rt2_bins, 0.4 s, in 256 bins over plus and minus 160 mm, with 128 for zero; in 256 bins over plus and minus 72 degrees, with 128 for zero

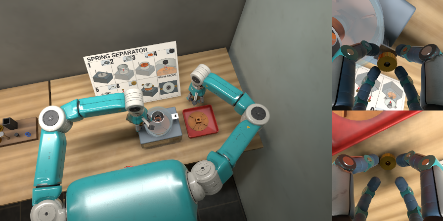R 482 -376 43, 0 1 -100, 95 33 0, 36, tips 0 -25 123, 24 0 123, 0 25 123, -24 0 123. L 360 -79 166, 0 0 -100, -96 27 0, 34, tips 0 24 123, 24 0 123, 0 -24 123, -24 0 123. Base. Camera -77 -110 1246, 39 -8 -92, -21 -98 -1

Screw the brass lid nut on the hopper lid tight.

0 128 128 128 128 128 128 181 128 128 128 128 128 128 128 128 128 128 128 128 128 128 127 128 128 205 185 128 128 128 128 128 128 128 128 128 128 128 128 128 128 128
